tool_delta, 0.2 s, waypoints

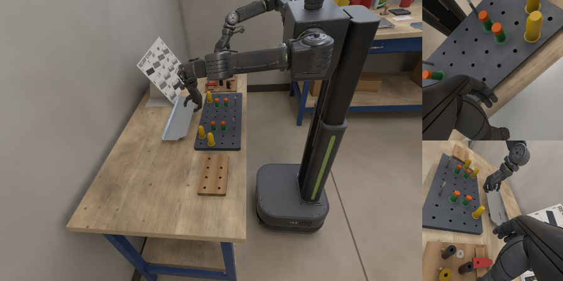R 16 557 1304, 0 100 0, -67 0 -74, 81, tips 13 -10 103, 18 89 104, 3 90 105, -11 90 102, -24 88 86. L -181 661 974, -56 82 6, -82 -57 9, 41, tips 12 -13 105, 20 -66 105, 6 -66 105, -8 -34 56, -18 -32 50. Base. Camera 1593, -8 68 73, 99 11 0

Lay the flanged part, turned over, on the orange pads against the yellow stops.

R500500500t500500500i500500500l500500500 L502487520499500501490t500495500i500505500m500505500l500500500 B500500500
